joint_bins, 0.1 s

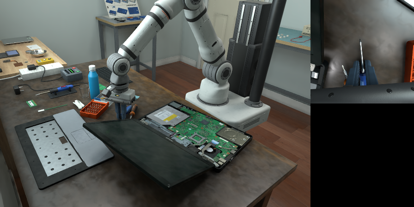R joints 4 27 105 0 47 -38, 575 -33 15, 0 0 -100, 58 -82 0, 12. Torso joints 305. Base. Camera 945 730 546, -51 -71 -49, -82 57 2

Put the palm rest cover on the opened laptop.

128 126 127 128 131 128 27 128 128 128 128
